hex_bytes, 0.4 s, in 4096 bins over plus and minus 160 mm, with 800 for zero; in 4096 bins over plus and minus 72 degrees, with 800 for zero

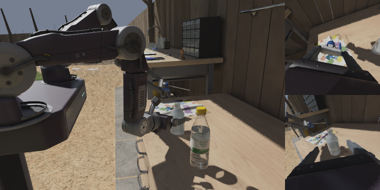R 100 342 784, 53 27 81, 84 0 -55, 110. L 85 277 1110, 79 60 11, -18 41 -89, 89. Camera 452, -1 29 96, 100 5 0

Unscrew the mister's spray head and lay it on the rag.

A1B7E966B80080080000046F686AFE89B8B150B481
